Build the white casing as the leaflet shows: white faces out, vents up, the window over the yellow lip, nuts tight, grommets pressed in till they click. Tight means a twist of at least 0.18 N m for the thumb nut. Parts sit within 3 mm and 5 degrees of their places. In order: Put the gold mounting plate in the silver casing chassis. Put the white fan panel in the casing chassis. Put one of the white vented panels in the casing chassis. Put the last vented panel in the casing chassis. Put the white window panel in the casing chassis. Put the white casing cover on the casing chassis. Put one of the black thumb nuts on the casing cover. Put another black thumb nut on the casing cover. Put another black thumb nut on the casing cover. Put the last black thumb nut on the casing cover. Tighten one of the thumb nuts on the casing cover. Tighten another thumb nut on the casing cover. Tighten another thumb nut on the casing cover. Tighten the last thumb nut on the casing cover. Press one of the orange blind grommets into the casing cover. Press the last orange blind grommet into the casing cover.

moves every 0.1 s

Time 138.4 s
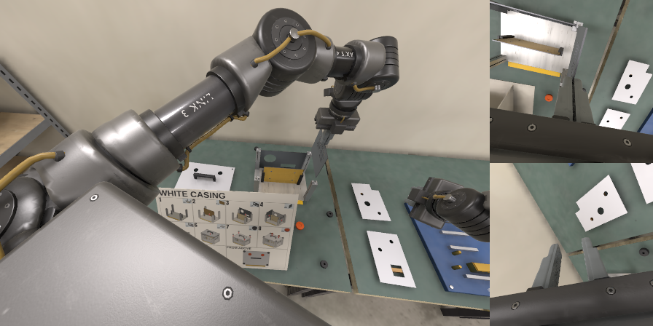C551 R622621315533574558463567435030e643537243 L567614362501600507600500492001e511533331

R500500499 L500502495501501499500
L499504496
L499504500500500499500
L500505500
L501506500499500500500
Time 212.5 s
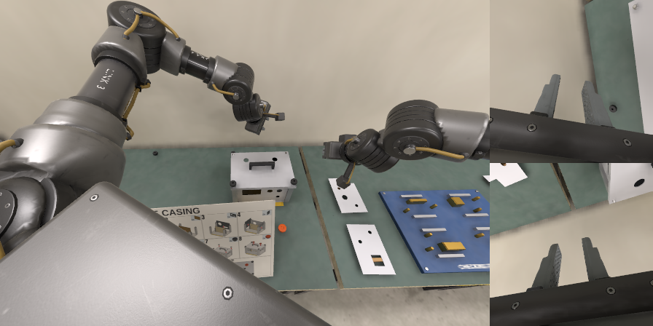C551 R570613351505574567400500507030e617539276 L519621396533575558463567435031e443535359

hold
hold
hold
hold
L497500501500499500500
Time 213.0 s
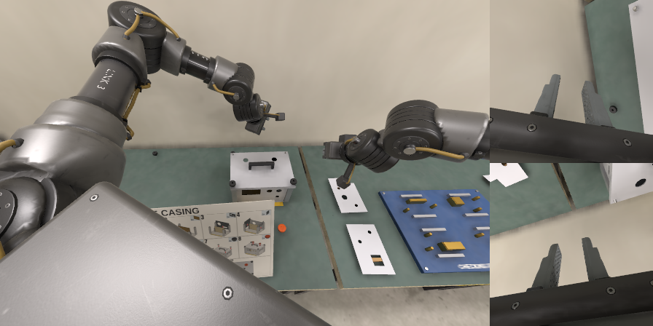C551 R570613351505574567400500507030e617539276 L519621396532575558463567435031e443535359

L487505507498495499500
L474511514495490497508
L460521519490483491500
L452530520486478487512
L447540518480475488500
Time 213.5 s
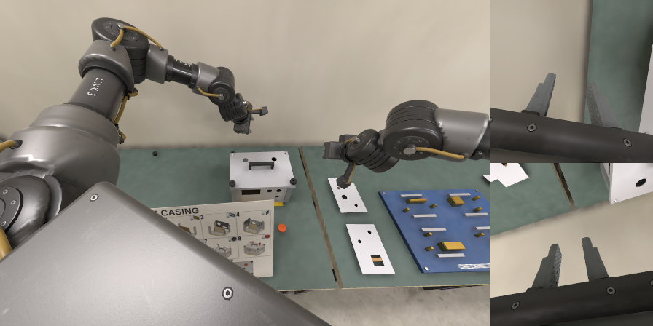C551 R569613351505574567400500507030e616539276 L502631404527580554490558419043e431542359

L451544514476476491500
L459550510473477493500
L468553507472477493500
L478556504475476491500e508533501
L485555503480475489500
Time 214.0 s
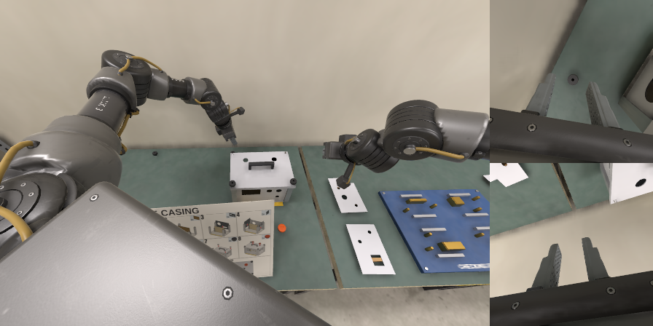C551 R569614351505574567400500507030e616539276 L485657408524594524533516407043e426556358

L491547502486478490500
L493535501490483491500
L498518500495491495500
hold
hold
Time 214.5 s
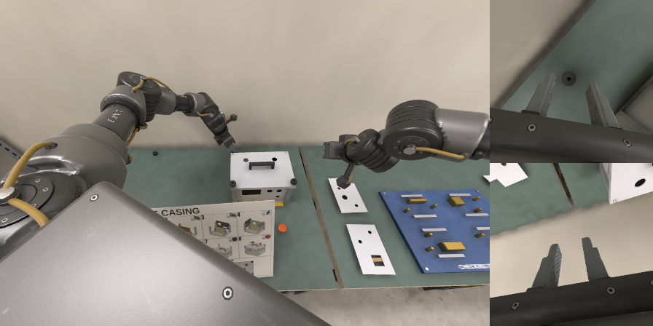C551 R570613351505574567400500507030e617539276 L483669408529594518552500415043e429568357

hold
hold
L501511502500500500497
L502521503500500500494
L503525502
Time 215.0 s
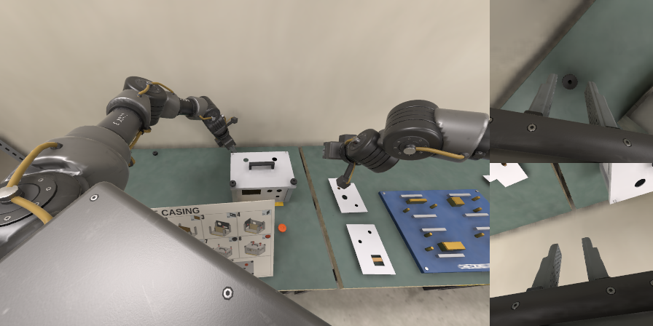C551 R570613351505574567400500507030e617539276 L484674409529594518552500415037e431571357

L503521502
L502517501
L500513500
L499507500
hold
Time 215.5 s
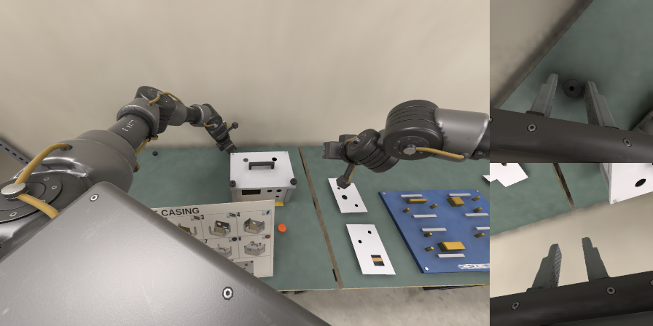C551 R570613351505574567400500507030e617539276 L484681410529594518552500415037e435577356

L501500499
L501500499500500500463
hold
L500499500
hold
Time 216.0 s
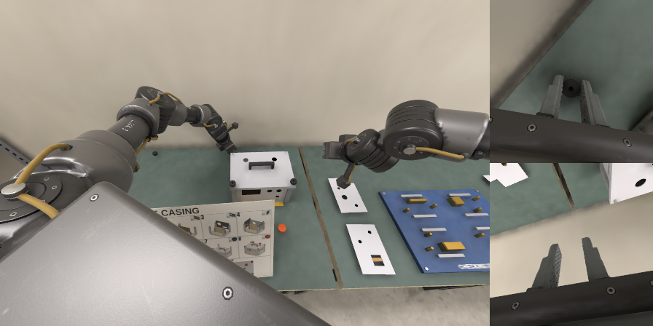C551 R569613351505574567400500507030e616539276 L484681410529594518552500415023e435577356

hold
hold
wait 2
L500484500
L502468499
L510454498501499500500
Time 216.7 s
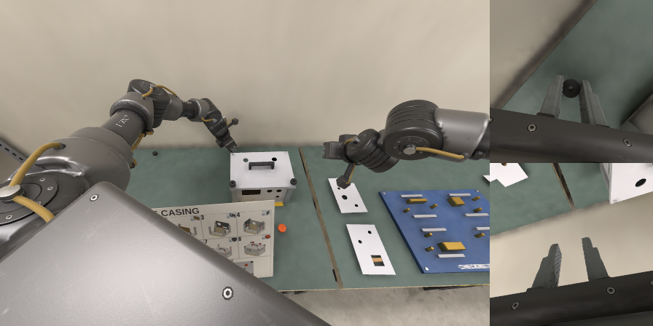C551 R569614351505574567400500507030e617539276 L485673409529594518553500415023e432573357

L520449495502499501500
L531443493503498501500
L539441490504498501500
L546446486504498500500e517467505
L552453481505498499500
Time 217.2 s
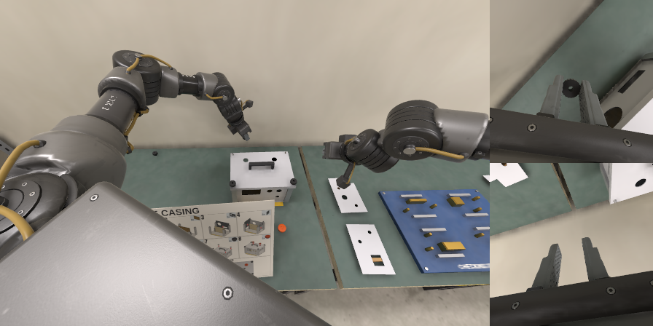C551 R569614351505574567400500507030e617539276 L503646405528593525555506417023e433556360

L558464475504499498500
L561474469502500497500
L564480465498502496500
L563486463495503497500
L556494465493502501500
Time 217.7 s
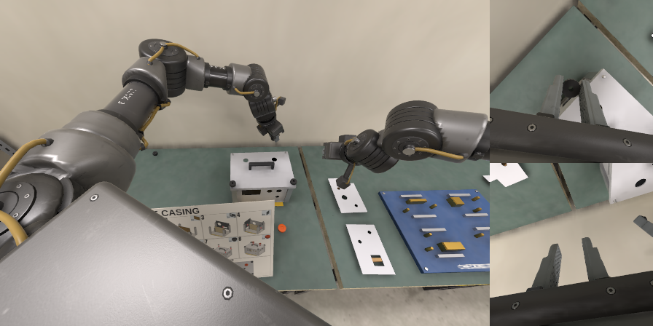C551 R570614351505574567400500507030e617539276 L533635389533592524554502416023e451551360

L547503469493501504500
L530515480
L513524491498501502500
L501520499
hold
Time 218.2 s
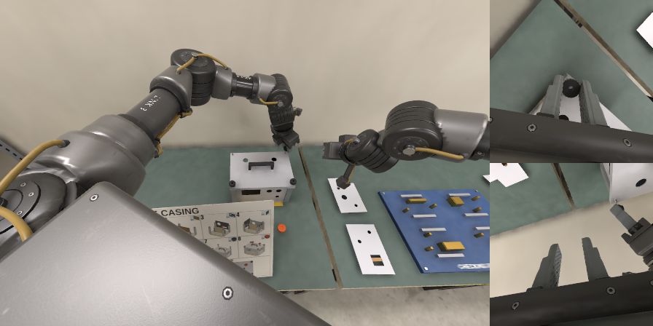C551 R569614351505574567400500507030e616539276 L543642382529594518553500415023e467555358

hold
hold
hold
hold
L500504500
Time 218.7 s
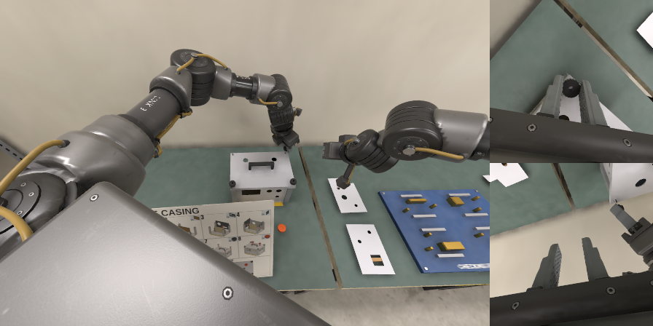C551 R569614352505574567400500507030e616539276 L543642382529594518553500415023e467555358

L500507500
L500508499500499499500
L500505499
L500504500
L501504500
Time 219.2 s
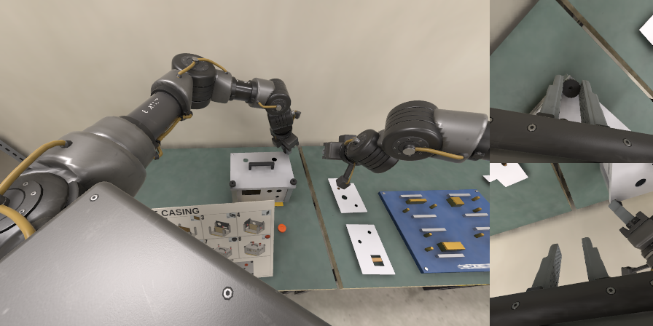C551 R569614351505574567400500507030e616539276 L543645382529594518554500416023e467557358

hold
hold
hold
L501501499500523500500e496494501
L501501498500546500500
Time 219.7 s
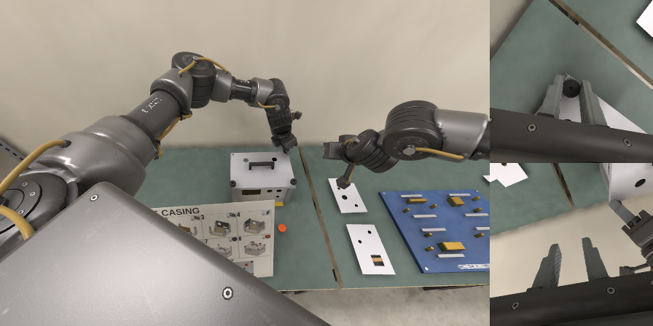C551 R570613352505574567400500507030e617539276 L544645382532594512536500407023e467556358

L501501498500558500500
L500502498501558500500
L500502498501558500500
L500502498501558500500
L499502498501558500500
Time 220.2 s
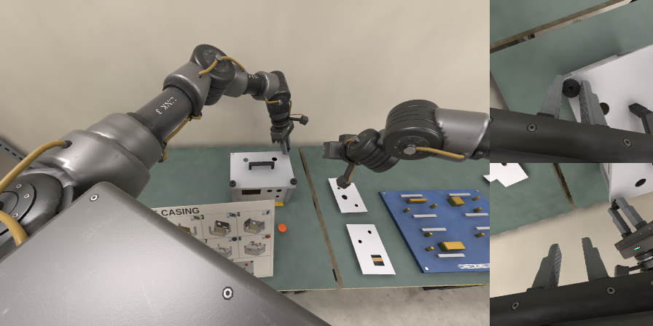C551 R570613351505574567400500507030e617539276 L543645380528594479440500420023e477552355

L499502499501554500500
L500501499501535500500
L501501500501515500500
L501501500
hold
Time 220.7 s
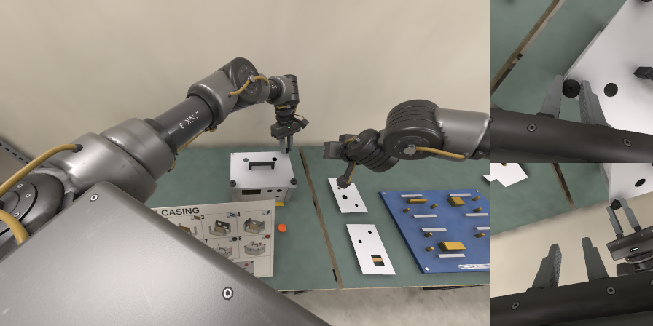C551 R570613351505574567400500507030e617539276 L543645380517594469412500452023e493555348

hold
L501501500501499500510
hold
L501501500501500500513
L500500500
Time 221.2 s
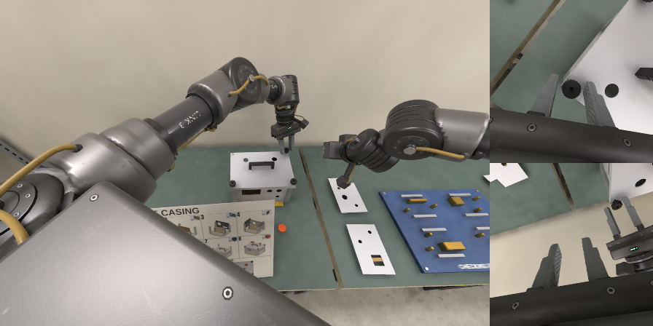C551 R569613351505574567400500507030e616539276 L543646380516594470412500452036e492555348

L500491500
L500478500500499500500
L495470505501494500500
L485471512502485502500
L474478521504475504500
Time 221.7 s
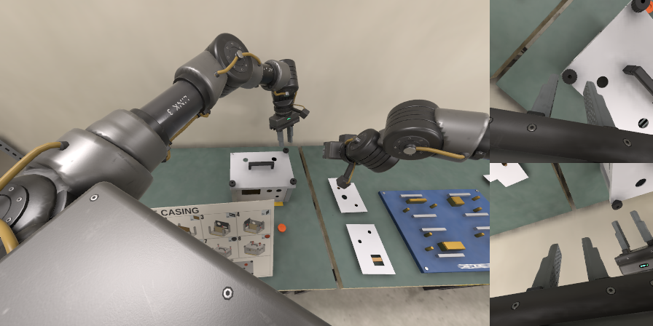C551 R569613352505574567400500507030e616539276 L539635383519595475420500440036e487546351

L466486527505467505500
L457494528505462504503
L449499525506461503500e434497519
L440504519507462501500e423499516
L433507513507463499500e415502510
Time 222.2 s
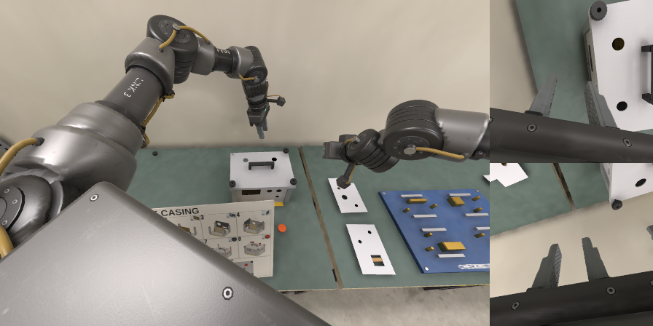C551 R569613351505574567400500507030e616539276 L515634395523597499472505404039e458541359

L429509509507463497500
L428510508507464496500
L427511508507464497503
L427513506507464497500
L426514505506464498500
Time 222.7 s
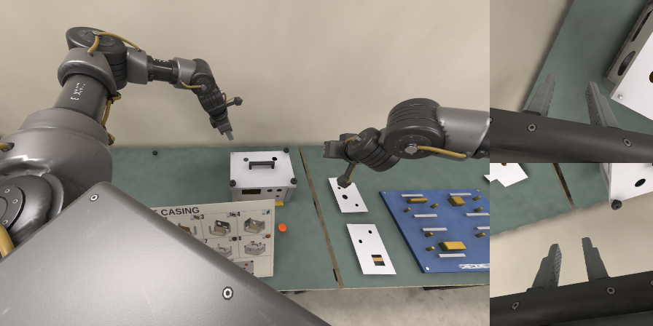C551 R570613351505574567400500507030e617539276 L479638399521594525535517408042e419544356

L426515505505464498500e449509482
L426515505505464498500
L425517503504463499500
L425518501503463499503
L427518501502463499500
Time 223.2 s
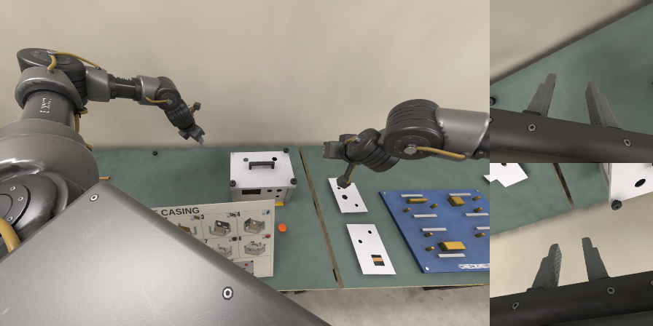C551 R570613351505574567400500507030e617539276 L441647400502592539583520448044e396550347

L426520501501462499500
L427520501501463498500e482509486
L426522502501463497500e484507488
L429524505501463495500
L432526509501463492500
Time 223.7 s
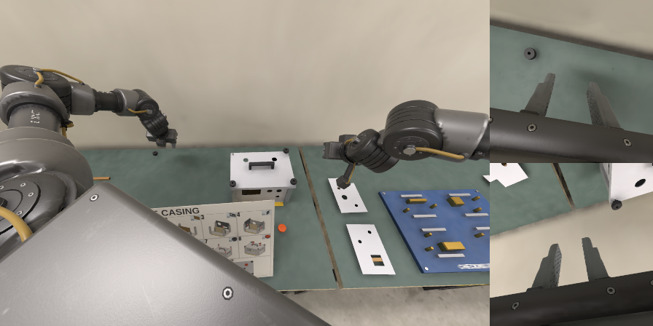C551 R570614351505574567400500507030e617539276 L404659402483592535598515510045e386556340

L436528513502464490500
L444526514502468490500
L457521512502474491500
L473513508502484494500
L488505503501493497500
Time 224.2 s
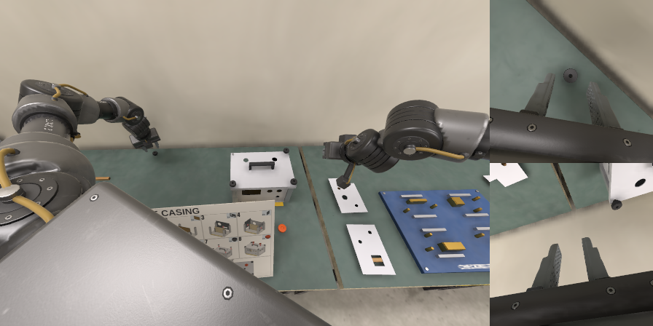C551 R570614351505574567400500507030e617539275 L382670407482594529585500552045e387564339

hold
hold
L501500500
L500502501500500500495
L500511503
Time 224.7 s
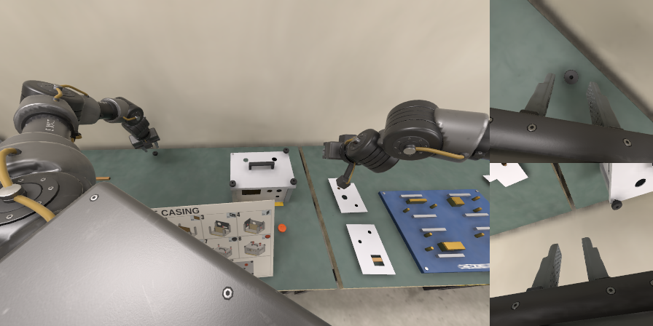C551 R570613351505574567400500507030e617539276 L382670407482594529585500553040e387564340

L499520506500500500492
L498524506
L499521505
L499516503
L500512501
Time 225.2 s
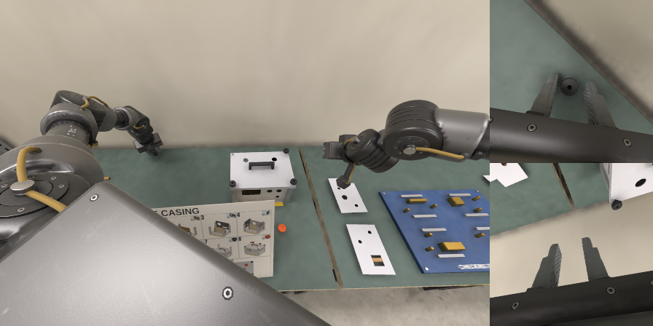C551 R569614351505574567400500507030e617539276 L381680410482594529585500553037e394572343

L500507499
hold
L500500500
L500500500500500501463
hold
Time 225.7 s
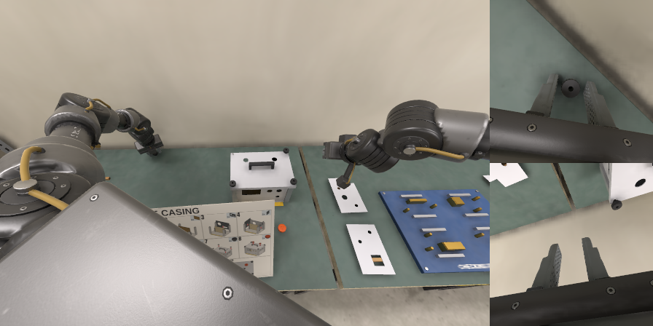C551 R570613351505574567400500507030e617539276 L381682410482594529585500553034e395574343

hold
hold
hold
hold
L501484500
L504469499501501500500
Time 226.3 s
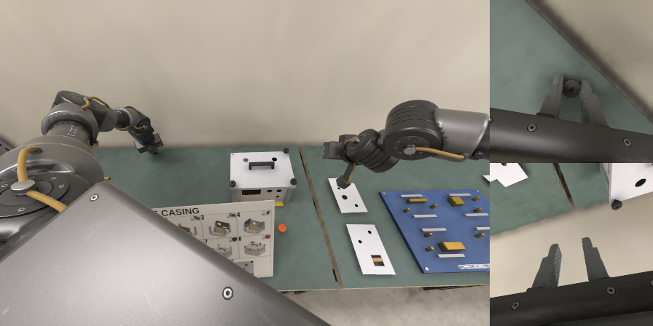C551 R570614351505574567400500507030e617539276 L381680410481594529585500553023e394572343

L519461495503505500500e476466491
L537465490504509501500
L554470485504513502500
L564474484504516502500
L570476482503519501500
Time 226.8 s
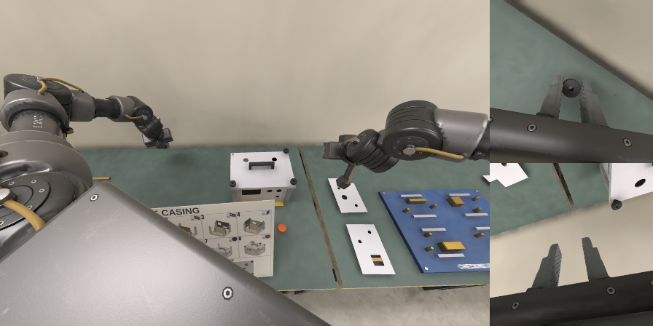C551 R570614352505574567400500507030e617539276 L404662404486591539594499534023e385560339

L570477482501520501500
L569478481499521501500e509491509
L571477481499521500500e515490513
L571478480498521500500e520491516
L571478479498521499500e523490517
